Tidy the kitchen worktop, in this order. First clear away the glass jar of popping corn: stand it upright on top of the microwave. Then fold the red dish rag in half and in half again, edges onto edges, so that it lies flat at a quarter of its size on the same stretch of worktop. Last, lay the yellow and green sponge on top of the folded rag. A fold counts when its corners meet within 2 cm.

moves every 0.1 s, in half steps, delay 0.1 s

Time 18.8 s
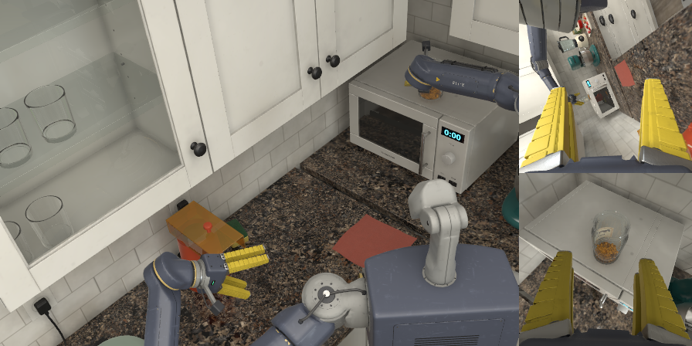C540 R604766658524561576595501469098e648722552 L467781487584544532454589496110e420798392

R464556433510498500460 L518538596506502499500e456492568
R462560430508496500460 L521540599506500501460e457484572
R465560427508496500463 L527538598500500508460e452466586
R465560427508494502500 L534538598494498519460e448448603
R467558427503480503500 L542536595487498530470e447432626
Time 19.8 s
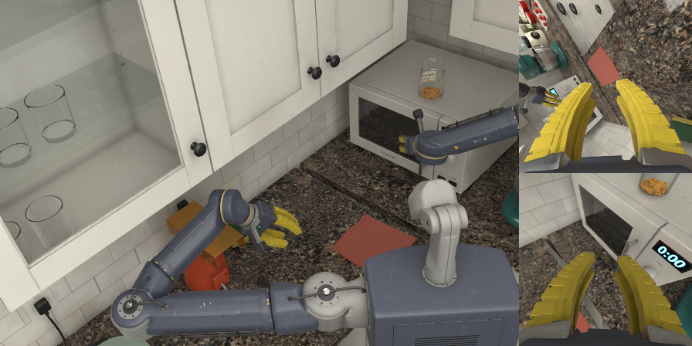C540 R586797619490556582599505509036e665727549 L489800536562576520425565486036e397774455

R491522467495474503500 L530512529492498519500
R496506489498490502500 L508504510
hold
hold
hold
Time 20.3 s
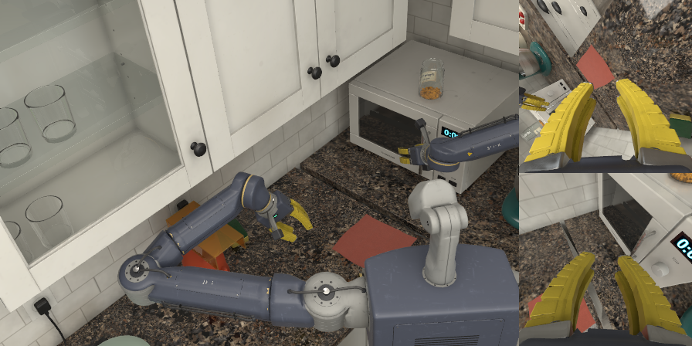C540 R584801613477558578597506524036e674732547 L494802541553583516418555482036e399767475

hold
R492520472496478501500 L524514522492490508500
R486542444492458500500 L551530546482478518500
R487554429489448502500 L569544560476470523500e552456653
R479558421489442504500e564558481 L566552562476468525500
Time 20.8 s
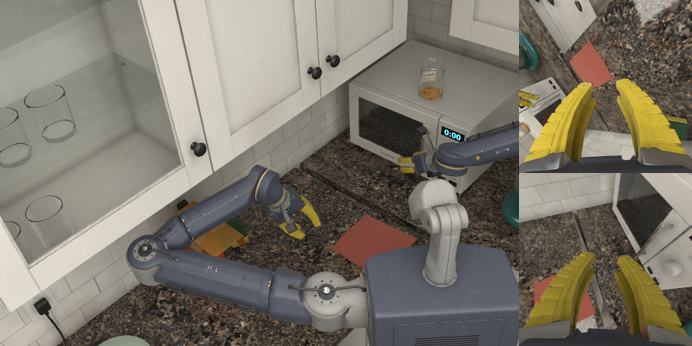C540 R582806606463561570591508542036e680736545 L501806548544589514417546469036e402764487

R475562419489442504500e554560485 L564558561478470524500
R478568423487446501500e532546495 L564562563481472520500
R476568425479462483500e473484512 L556566562485476519500
R477568429471480463500 L552570561489478520500
R478570434468490452500e378424540 L549572564494478519500
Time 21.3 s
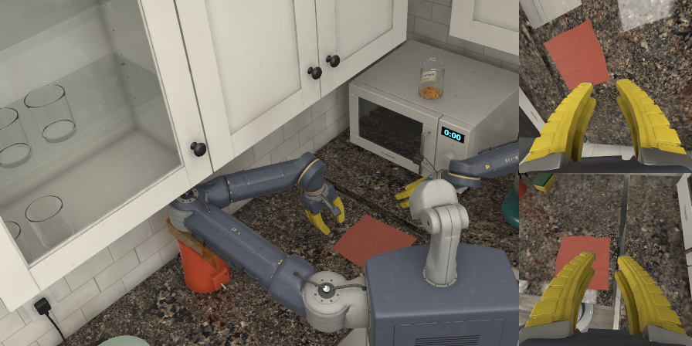C540 R576824585443573539566512574036e687745544 L518823564522597505421521442036e423758525

R482572434467494447500e364442541 L549572564496480518500
R482570434469496448500e356456540 L548572562497482516500
R479566438472496451500e355474535 L544570559497484516500
R481560447475496457500e371494529 L538562551497486514500
R485552456477496464500 L533552544498488510500
